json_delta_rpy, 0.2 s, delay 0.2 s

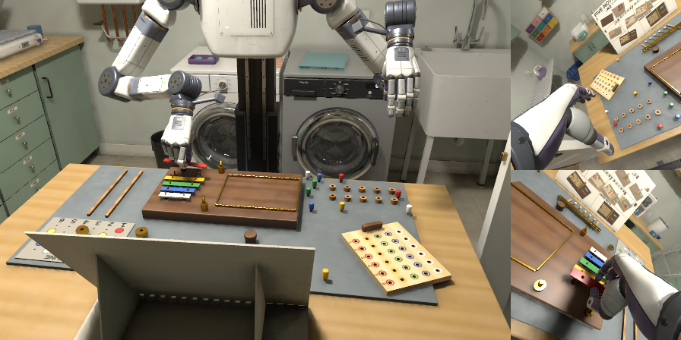R 390 -143 929, 0 0 -100, 100 -3 0, 6, tips 18 32 106, 18 61 107, 7 44 64, -10 42 57, -22 41 52. L 368 388 1112, 0 0 -100, -100 0 0, 96, tips 15 12 123, 21 -106 124, 4 -106 125, -13 -107 122, -28 -104 102. Base. Camera 1418 181 1490, -87 -11 -48, -12 99 -2

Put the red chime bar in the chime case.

{"right": {"position": {"x": -0.2, "y": 0.9, "z": -5.2}, "rotation": {"roll": 1.1, "pitch": 0.1, "yaw": 0.5}, "grip": 0.02}}
